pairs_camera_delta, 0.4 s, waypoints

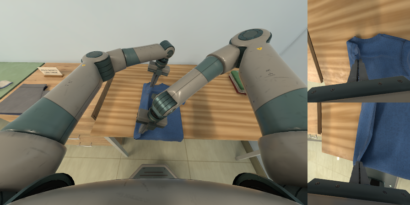R -65 152 551, -41 57 72, 91 28 29, 3. L -12 -123 732, -30 60 74, 95 20 22, 4. Base. Head 0 52. Camera 576, 0 -62 -79

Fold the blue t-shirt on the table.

R: position x=+15 y=+11 z=+13 rotation rx=+0.0 ry=-4.4 rz=+4.4 grip=-3 | L: position x=+26 y=+21 z=+23 rotation rx=-0.3 ry=-2.9 rz=+3.7 grip=-3 | base forward=-1 left=+0 turn_left=+0.0 | head pan=-0.2 tilt=-0.1
